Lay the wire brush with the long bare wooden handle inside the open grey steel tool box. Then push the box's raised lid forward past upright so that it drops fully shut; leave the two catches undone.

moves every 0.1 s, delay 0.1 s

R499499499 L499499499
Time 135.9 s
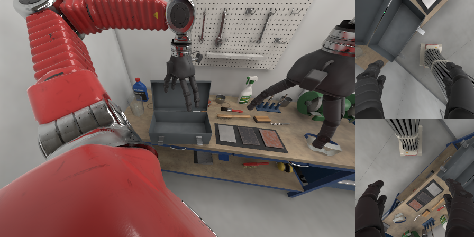C545 R565550302501600500440501580126t518426647i518574647m482574647r482426647e605515234 L502565346501600499559498419126t518574647i518426647m482426647r482574647e420506349

L500498500
L500498501500500499500
L501498503
L501498504499499498500
L502498506498499496500e497507500
R500498500 L502498508498499495500e495510500
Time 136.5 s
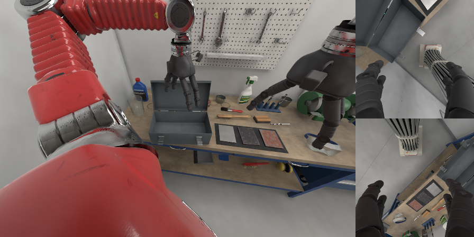C545 R565550302501600500440501580126t518426647i518574647m482574647r482426647e605515234 L503565347503600498559497420126t518574647i518426647m482426647r482574647e420508350

L503498511498499495500e494509500
L504498513498499494500e495512501
L505499514497499493500e495516502
L506500516497499492500e495518502
L507500518497499492500e496519503
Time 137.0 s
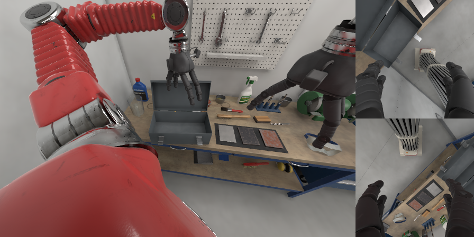C545 R565550302501600500440501580126t518426647i518574647m482574647r482426647e605515234 L506565353513599494560487421126t518574647i518426647m482426647r482574647e417514350

L508501519497500491500e497519503
L510502520497500490500e498522504
L511503521497500490500e500524505
L513504522497501490500e502525506
L515505522498502490500e507524508
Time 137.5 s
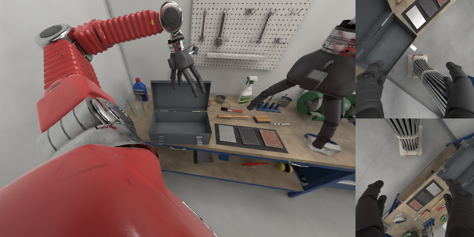C545 R565550302501600500440500580126t518426647i518574647m482574647r482426647e605515234 L511566363529595488557472423126t518574647i518426647m482426647r482574647e416525352

L517505521498502490500e509522509
L520506521498503490500
L522507521499503491500e514523510
Re500500500 L524508520500504491500e517520510
L527508518501504491500e518516510
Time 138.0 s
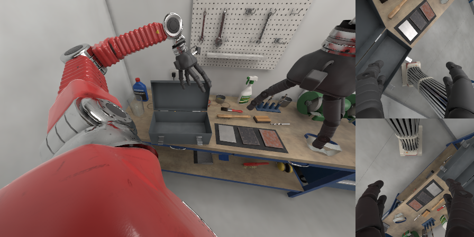C545 R565550302501600500440501580126t518426647i518574647m482574647r482426647e605515234 L522570374545588482547460422126t518574647i518426647m482426647r482574647e421538357

L530507517502505492500e522514511
L532506516502506493500e525513511
L534504515503506494500e527508511
L535504514505506494500e530506511
L536502513506507495500e530502510
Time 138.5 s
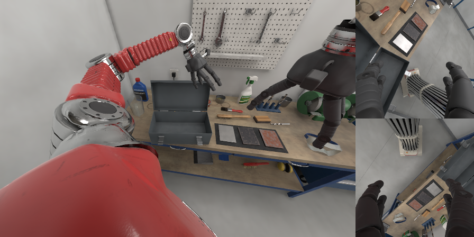C545 R565550302501600500440501580126t518426647i518574647m482574647r482426647e605515234 L538574383554582479534456417126t518574647i518426647m482426647r482574647e434545362

L535501511507507496500e530499509
L535497510508507497500e530494508
L535495510509507497500e530491507
L534493511510507498500e531489506
L532491511511506498500e529487505
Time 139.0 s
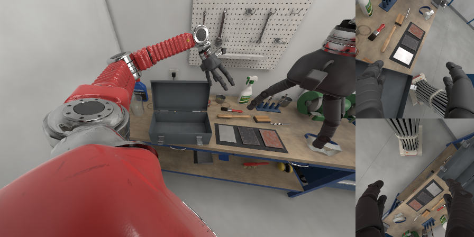C545 R565550302501600500440501580126t518426647i518574647m482574647r482426647e605515234 L557574389557580481519465408126t518574647i518426647m482426647r482574647e450544367

L529489510511506499500e526486503
L526487510511506500500e525484502
Re500499500 L524484511512505500500e524481501
L522483511512505500500e523480500
L518483511512504500500e518481499
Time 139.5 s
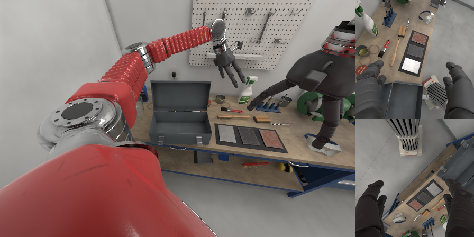C545 R565550302501600500440501580126t518426647i518574647m482574647r482426647e605515234 L572570396556582491508483402126t518574647i518426647m482426647r482574647e465536368

L516481511512504500500e516482498
L513480511511503501500e516481497
L511481509510502501500e514481497
L509482509509502501500e512484497
L507483508509502501500e510486497
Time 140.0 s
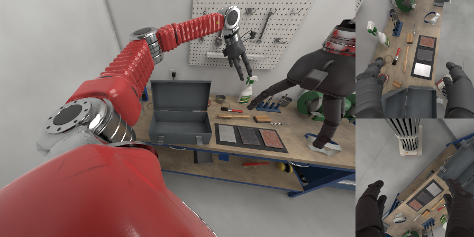C545 R565550302501600500440501580126t518426647i518574647m482574647r482426647e605515234 L581561402554584503501503400126t518574647i518426647m482426647r482574647e474526367

L506484507508502501500e509488497
L504487506506501500500e506491498
L503489504504501500500e504492498
L501492503503500500500
L500494501
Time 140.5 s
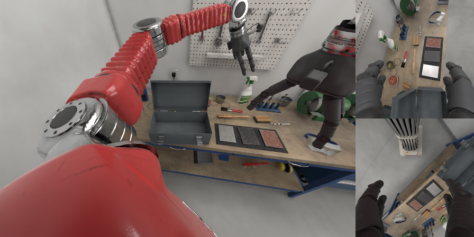C545 R565550302501600500440501580126t518426647i518574647m482574647r482426647e605515234 L584555406554584512498515401126t518574647i518426647m482426647r482574647e478520366

hold
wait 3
L498496499
hold
hold
hold
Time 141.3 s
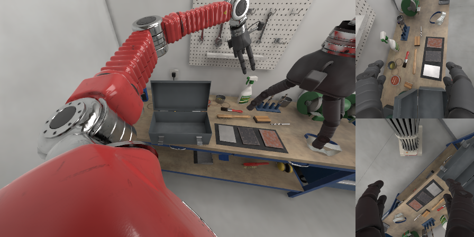C545 R565550302501600500440501580126t518426647i518574647m482574647r482426647e605515234 L584553407554583513499516401126t518574647i518426647m482426647r482574647e478520366

hold
R499500499 L499499499
R499503499e500510502 L499503499e500508500
R499507499e500517503 L499507499e501515501
R499511500e500521503 L499511499e501519501
R499514500e500522503 L499514500e501520501
R499518499e500525502 L499518500e501523501
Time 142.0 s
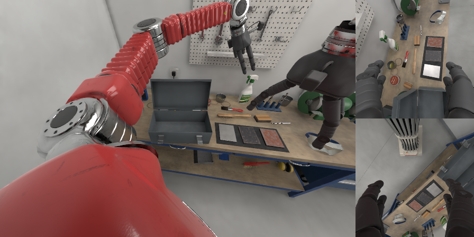C545 R565550302501600500440500580126t518426647i518574647m482574647r482426647e605517235 L584553407554583513499516401126t518574647i518426647m482426647r482574647e478521366

R499521499e500527502 L499521499e501526501
R499524499e501530502 L499524499e500529501
R499524499e501529502 L499523499e500528501
R499523499e501528502 L499522500e500527501
R499520499e500525502 L499520499e501524501
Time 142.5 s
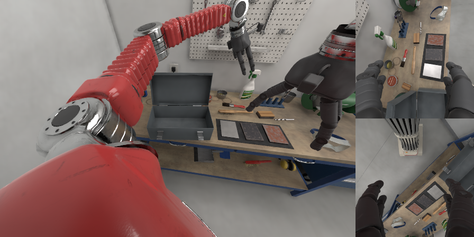C545 R565551302501600500440501580126t518426647i518574647m482574647r482426647e605521236 L584555407554583513499516401126t518574647i518426647m482426647r482574647e478524366

R499518499e500524502 L499518499e501523501
R499520499e500524502 L499519499e501524501
R499519500e500523502 L500518499e501523501
R499518500e500522502 L499519499e501522501
R499518499e500523502 L499519499e500522501
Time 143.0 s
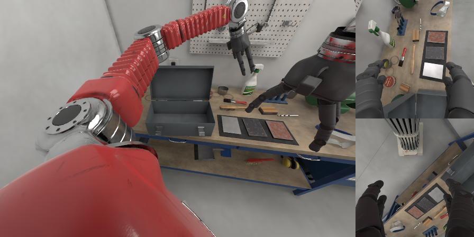C545 R564552302501600500440501580126t518426647i518574647m482574647r482426647e605523237 L583555406554583513499516401126t518574647i518426647m482426647r482574647e478526367

R499519499e501524502 L499519499e501523501
R499518499e501522501 L499517499e501521501
R499518500e501522501 L500517499e501522501
R499520499e501524502 L499520499e501523501
R499520500e501525502 L499521500e501524501
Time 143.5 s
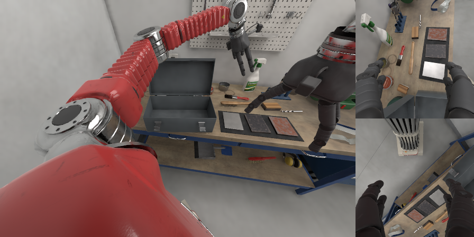C545 R564552301501600500440501580126t518426647i518574647m482574647r482426647e605524237 L583555406554583513499516401126t518574647i518426647m482426647r482574647e477527367

R500521499e501525502 L499520500e501525501
R500521499e501525502 L500520499e501526501
R499522499e501527502 L500522499e501527502
R499522500e501527503 L499523499e501527502
R499523500e501528503 L499523500e501527502
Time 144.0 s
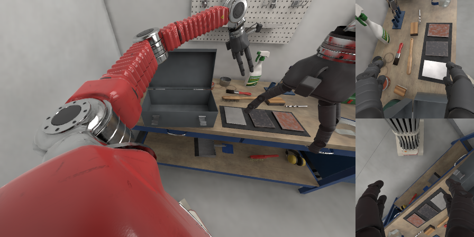C545 R563552301501600500440501580126t518426647i518574647m482574647r482426647e604525237 L582555405554583513499516401126t518574647i518426647m482426647r482574647e476527367

R499522499e502527503 L499522500e501527502
R499522499e502526503 L499521499e501526502
R499522499e502526502 L499522499e501527502
R499522499e502526503 L499522500500500500500e501527502
R500521499e502523502 L499521500e500525503
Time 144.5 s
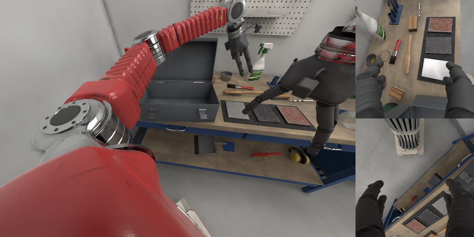C545 R561552300501600500440500580126t518426647i518574647m482574647r482426647e604526238 L580555404554583513499517401126t518574647i518426647m482426647r482574647e475529367

R500518499e502520502 L499518499e501521503
R499518499e502520502 L499518499e501523503
R499519500e502522503 L499519499e501525503
R499522500e503523502 L499521499e500526503
R499518499e503520502 L500518499e501523503
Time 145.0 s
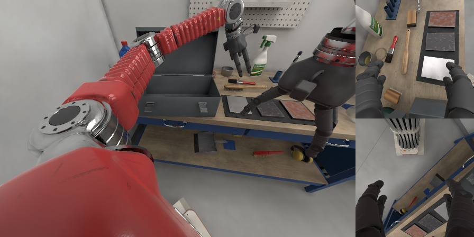C545 R559552298501600500440501580126t518426647i518574647m482574647r482426647e603527238 L578555403553584513499516401126t518574647i518426647m482426647r482574647e473531367

R499518499e503520502 L499518499e501523503
R499518499e503520502 L499518499e501524503
R499517500e503519502 L499517500e501522503
R499516499e503519503 L499515499e501522503
R499513499e503518504 L499512499e502523503
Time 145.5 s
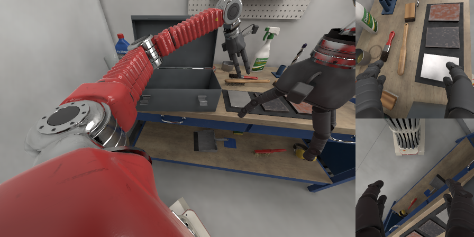C545 R557552297501600500440501580126t518426647i518574647m482574647r482426647e602527237 L576555401553584513498516401126t518574647i518426647m482426647r482574647e471532366

R499509499e502514503 L499509499e502519502
R499505499e501508502 L499505500e501512501
R498502499 Le502504501
hold
L499499499
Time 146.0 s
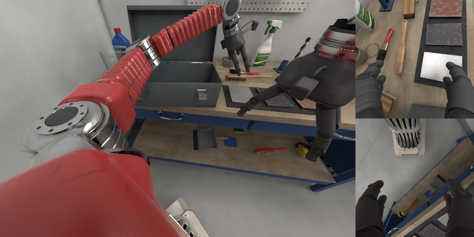C545 R555549295501600500440501580126t518426647i518574647m482574647r482426647e601525237 L574552400554583513499516401126t518574647i518426647m482426647r482574647e470532366

hold
hold
R499499499
L501501500
L502503500500501501500
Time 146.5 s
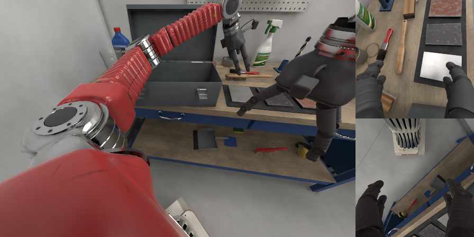C545 R555549295501600500440501580126t518426647i518574647m482574647r482426647e601525237 L574552399553583513499516401126t518574647i518426647m482426647r482574647e470532366

L504507499499501502500
L507512500498501503500e510495499
L510517501498501504500e511491498
L511518503498501505500e515490497
L510520505498501505500e517491497
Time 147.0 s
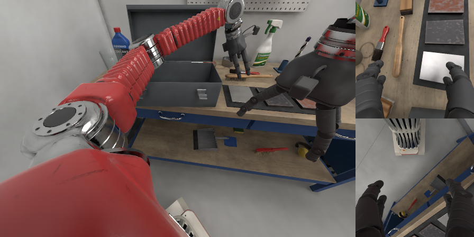C545 R555549295501600500440501580126t518426647i518574647m482574647r482426647e601525237 L577557400550586510496514401126t518574647i518426647m482426647r482574647e474531365

L509519508499501505500e517488496
L507516511500499505500e517487495
L504512514501498505500e519487495
L502510517502498505500e518487494
Re500500500 L500506520503498504500e516487493
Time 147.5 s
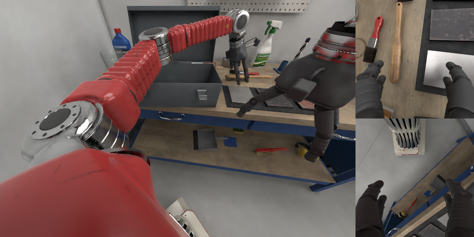C545 R555550295501600500440501580126t518426647i518574647m482574647r482426647e602526237 L581568405542591509495512401126t518574647i518426647m482426647r482574647e483525363

Re500499500 L499499520504497503500e514486493
L496496519505497503500e513488494
L497494518505497502500e510491495
L497493515504497501500e507492496
L497495509e506494497
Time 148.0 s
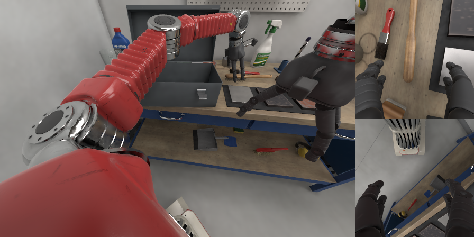C545 R555549295501600500440501580126t518426647i518574647m482574647r482426647e601525237 L580568415536592516499518402126t518574647i518426647m482426647r482574647e490519360

L498495504
L499498501501500500500
hold
hold
hold
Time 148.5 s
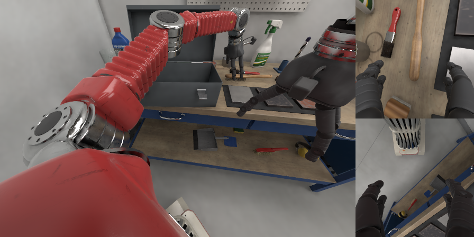C545 R555549295501600500440501580126t518426647i518574647m482574647r482426647e601525237 L580567418535592519500520402126t518574647i518426647m482426647r482574647e491517359

L500500499t500497500i500503500m500503500r500497500
L501503500t500493500i500507500m500507500r500493500
L502505500t500491500i500509500m500509500r500491500
L502506501t500490500i500510500m500510500r500490500
L503507501t500491500i500510500m500510500r500490500
L503507501t500493500i500510500m500510500r500490500
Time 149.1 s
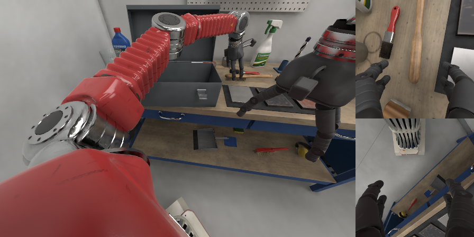C545 R555549295501600500440501580126t518426647i518574647m482574647r482426647e601525237 L581570418535592519500520402108t518562647i518438647m482438647r482562647e492518359

L503507501t500495500i500511500m500511500r500489500
L502508502t500495500i500511500m500511500r500489500
L502509502t500494500i500511500m500511500r500489500
L503508501t500493500i500511500m500511500r500489500
L504507501t500492500i500511500m500511500r500489500
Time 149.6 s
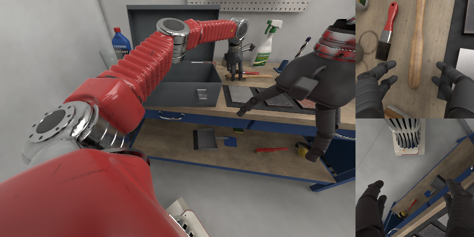C545 R555549295501600500440501580126t518426647i518574647m482574647r482426647e601525237 L583575420535592519500520402082t518552647i518454647m482454647r482546647e495521359

L503507501t500491500i500512500m500512500r500488500
L502507502t500491500i500510500m500510500r500490500
L501506501t500492500i500505500m500505500r500495500
L501503501t500491500i500503500m500503500r500497500
L501502500t500495500
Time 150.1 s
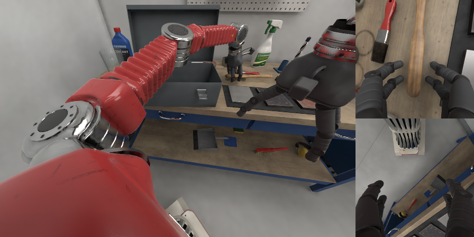C545 R555549295501600500440501580126t518426647i518574647m482574647r482426647e601525237 L584579420535592519500520402055t518538647i518468647m482468647r482532647e498524358

Lt500495500
Lt500498499i500504499m500504499r500496499
Lt500493499i500510498m500510498r500490498
Lt500498500i500499500m500499500r500501500
Li500500501m500500501r500501501
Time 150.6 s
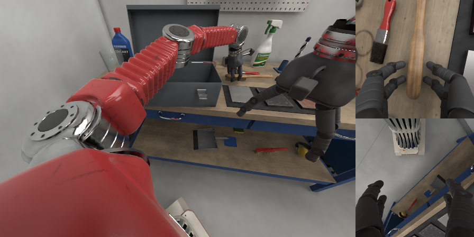C545 R555549295501600500440501580126t518426647i518574647m482574647r482426647e601525237 L585580421535592519500520402040t518530646i518474646m482474646r482525646e499524358

Lt500498500i500502501m500502501r500499501
Lt500495500i500505500m500505500r500495500
Li500506500m500506500r500495500
Lt500495500i500505500m500505500r500495500
Lt500495500i500505500m500505500r500495500
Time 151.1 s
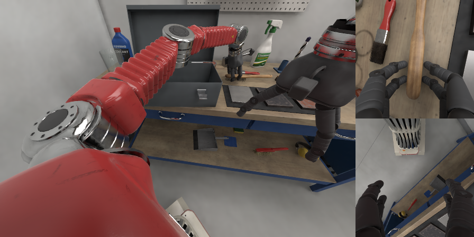C545 R555549295501600500440501580126t518426647i518574647m482574647r482426647e601525237 L585580421535592519500520402032t518525647i518477647m482477647r482523647e499524358

Lt500495500i500505500m500505500r500495500
Lt500501500i500501500m500505500r500495500
Lt500495498i500509497m500508497r500493497
Lt500484494i500523490m500522491r500478491
Lt500474489i500535482m500533482r500466482
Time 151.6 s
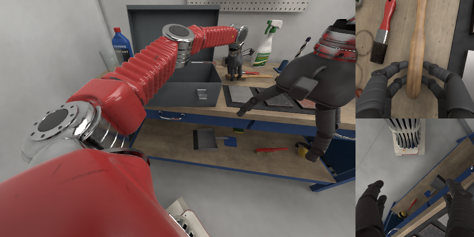C545 R555549295501600500440501580126t518426647i518574647m482574647r482426647e601525237 L585580421535592519500520402027t518523646i518480647m482482646r482519647e499524358

Lt500472487i500537480m500534480r500464480
Lm500533481r500464480
Lm500533482
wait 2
L499491498
L498483496
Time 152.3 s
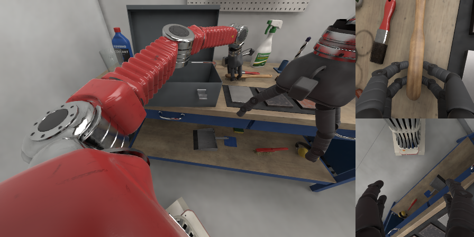C545 R555549295501600500440501580126t518426647i518574647m482574647r482426647e601525237 L585580420535592519500520402024t518521646i518482646m482484645r482518646e499524358

L496479491
L492481486
L488485483
L486489480
L487491480
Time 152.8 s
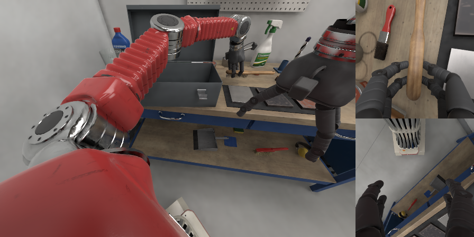C545 R555549295501600500440501580126t518426647i518574647m482574647r482426647e601525237 L581572415535592520500521402024t518521646i518482646m482484645r482518646e491519360

L489492482
L494495489
hold
hold
hold
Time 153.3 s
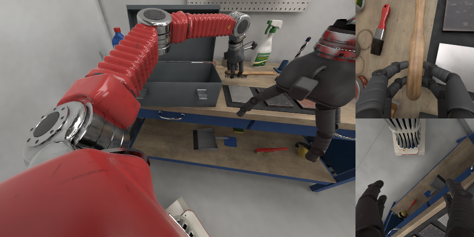C545 R555549295501600500440501580126t518426647i518574647m482574647r482426647e601525237 L578570409535592519500521402024t518521646i518482646m482484645r482518646e483516361

L499497499
R499495499e499497500 L498493499e500497500
R499490499e499492499 L498487499e499496500
R498484499e498486498 L499481499e499494500
R498479499e497481497 L499477499e500490499
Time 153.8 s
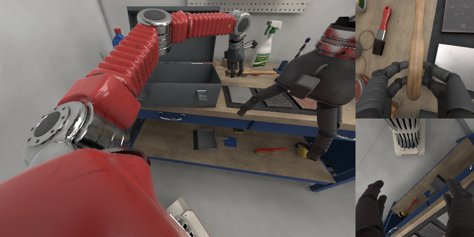C545 R555548295501600500440501580126t518426647i518574647m482574647r482426647e601525237 L578569409535592519500520402024t518521646i518482646m482484645r482518646e483516361

R499474499e496476497 L499473499e501484498
R499471499e496474497 L499470498e501482497
R499471499e496474497 L499470499e502481497
R499472500e496474498 L500471500e502480497
R499474499e497477498 L499474500e502481497
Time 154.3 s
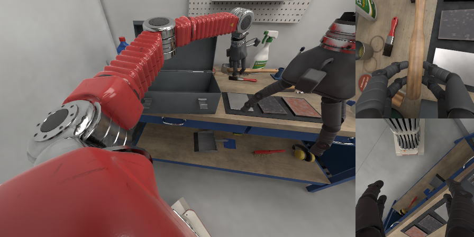C545 R558547297501600500440500580126t518426647i518574647m482574647r482426647e602525238 L581568411535592519500520402024t518521646i518482646m482484645r482518646e487521362

R500474499e497477498 L499474499e501480497
R499477499e498479498 L499477499e501482498
R499479499e498479498 L500478499e501482498
R499476500e498477498 L500476499e501480497
R500475500e498476498 L499474499e501478498
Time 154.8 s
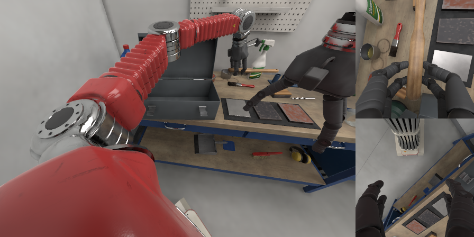C545 R560548299501600500440501580126t518426647i518574647m482574647r482426647e603525238 L583568413535592519500520402024t518521646i518482646m482484645r482518646e490523362

R499475499e498477498 L498474499e501480498
R499475499e498477498 L499474500e502480498
R499475499e498477498 L500475500i500536481m500532483r500464480e502480498
R500476499e498477498 L500476499e501480498
R500477499e499478498 L499476499e501481498
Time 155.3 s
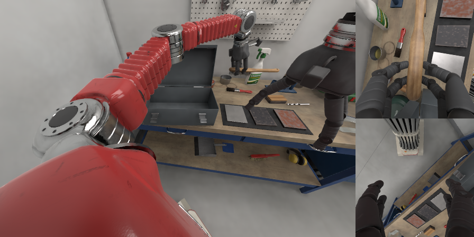C545 R562548300501600500440501580126t518426647i518574647m482574647r482426647e603525239 L585568414535592519500520402024t518521646i518482646m482484645r482518646e493525362

R499478500e499480499 L499478499e501483498
R499482499e499483499 L499482499e501486499
R499484500e499485499 L500484500e501488499
R499488499e500488499 L499488500e500490500
Re501493499 Le500495501
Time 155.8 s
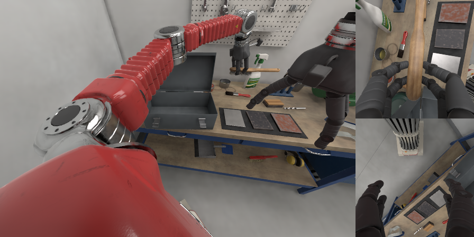C545 R563548301501600500440501580126t518426647i518574647m482574647r482426647e603525239 L586569415535592519500520402024t518521646i518482646m482484645r482518646e494526362

hold
hold
hold
hold
R499497499 L487500491
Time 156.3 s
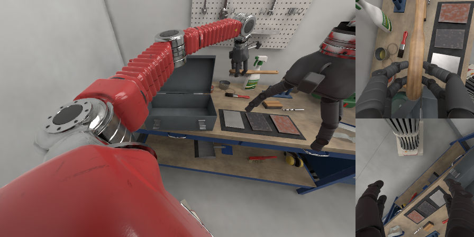C545 R563550301501600500440501580126t518426647i518574647m482574647r482426647e604526238 L586571415534592519500520402024t518521646i518482646m482484645r482518646e494527362

L474506483
L461511477500499500500
L456514473
L453515472
L452514473499499500500
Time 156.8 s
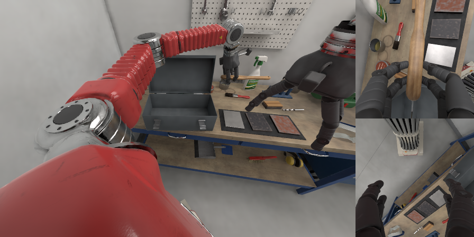C545 R563550301501600500440501580126t518426647i518574647m482574647r482426647e604526238 L571577405534592520501521402024t518521646i518482646m482484645r482518646e475530367

L450512477
L448513479499499500500
L447511482
L446509484
L444507487500499500500
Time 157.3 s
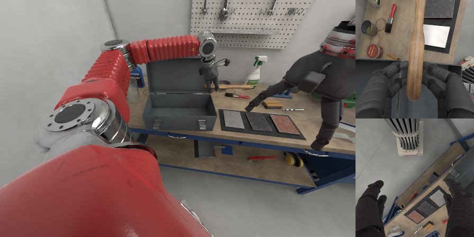C545 R563550301501600500440501580126t518426647i518574647m482574647r482426647e604526238 L545584395534592521503521402024t518521646i518482646m482484645r482518646e447535366

L443506490
L444505493499499500500
L444505497
L443505500
L444504502500499500500e458505471
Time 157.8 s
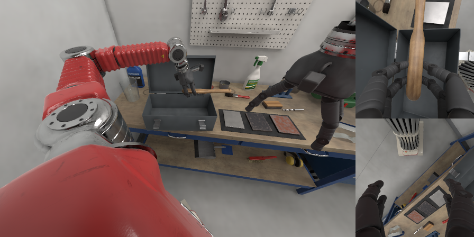C545 R563550301501600500440501580126t518426647i518574647m482574647r482426647e604526238 L516588391534592521504521402024t518521646i518482646m482484645r482518646e420537356

L445504503e460507469
L447507503e465507469
Re500499500 L457519503e473505473
L466535501e480502479
Re500499500 L480546500e491501489
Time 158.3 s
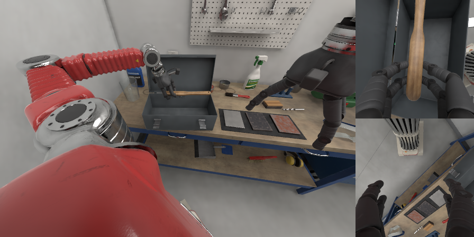C545 R563549301501600500440501580126t518426647i518574647m482574647r482426647e604525239 L491595393534592521505521402024t518521646i518482646m482484645r482518646e400539340

Re500499500 L491550500500499501500e499501499
L497547500
L499541500500500500500
L498532499
L498524499
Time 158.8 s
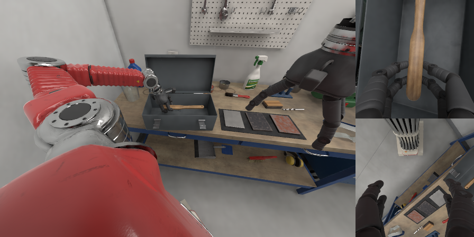C545 R563549301501600500440501580126t518426647i518574647m482574647r482426647e604525238 L487619393533592521505520402024t518521646i518482646m482484645r482518646e399539339

L499518499
L499515499t500473487m500531484r500464479
L499508499
hold
hold
